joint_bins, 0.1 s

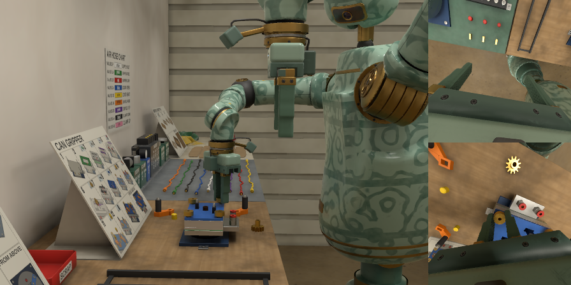R joints 95 27 -103 112 -123 93 20, 401 -79 91, 0 0 -100, -61 79 0, 22. L joints 28 142 -20 128 160 -84 35, 275 413 325, 0 0 -100, 0 -100 0, 110. Torso joints 354. Base. Camera 324 1140 384, 8 -99 -12, -100 -8 0

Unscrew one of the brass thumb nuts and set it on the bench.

132 127 123 128 132 122 91 0 128 128 128 128 128 128 128 255 128 128 128 128
